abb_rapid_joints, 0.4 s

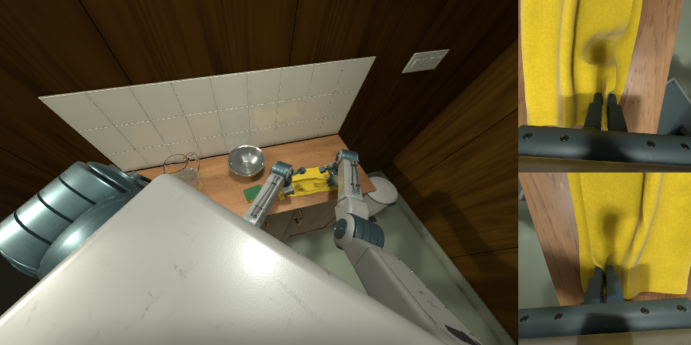R joints 42 -16 36 -12 -78 -120, 691 -39 818, 1 0 -100, 72 69 1, 4. L joints 6 -11 91 -2 -88 -43, 531 130 819, 16 -15 -98, -68 -73 0, 7. Torso joints 895. Camera 114 38 1594, 48 29 -83, 52 -85 0
T_ROB_R: MoveAbsJ [42.0,-16.3,35.5,-12.3,-78.4,-120.5], vmax, fine, tool0;
T_ROB_R: g_MoveTo 4.4;
T_ROB_L: MoveAbsJ [6.4,-10.7,90.9,-2.0,-87.7,-43.0], vmax, fine, tool0;
T_ROB_L: g_MoveTo 7.2;
Set_torso [895.3];

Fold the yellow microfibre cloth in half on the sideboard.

T_ROB_R: MoveAbsJ [42.1,-16.4,35.4,-12.6,-78.8,-120.4], vmax, fine, tool0;
T_ROB_R: g_MoveTo 4.2;
T_ROB_L: MoveAbsJ [6.4,-10.8,92.0,-2.0,-88.9,-43.5], vmax, fine, tool0;
T_ROB_L: g_MoveTo 42.2;
